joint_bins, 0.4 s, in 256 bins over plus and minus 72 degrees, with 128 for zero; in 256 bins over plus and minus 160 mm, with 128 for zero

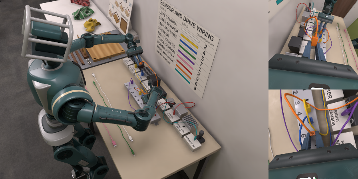R joints 71 28 -92 72 103 -53 -54, 531 -51 55, 1 52 -85, 100 -1 0, 16. L joints 74 34 -81 44 142 -78 -93, 600 178 189, -2 -86 -50, -100 1 1, 16. Torso joints 438. Base. Camera -12 -936 1167, 33 64 -70, 89 -46 0

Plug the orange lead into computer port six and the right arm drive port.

129 129 128 129 128 128 128 72 128 129 128 130 128 129 129 0 128 128 128 128
